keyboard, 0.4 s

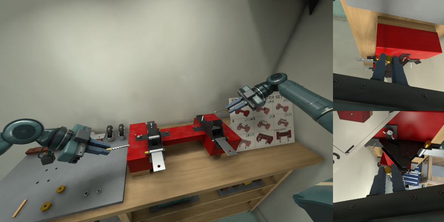R 314 277 477, -75 66 4, 26 36 -90, 14. L -227 337 282, 64 71 31, -27 -17 95, 14. Base. Head -15 31. Camera 519, 0 52 86, 100 0 0

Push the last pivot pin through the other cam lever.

R> x13 L> x13 B -4 -20 -3.7
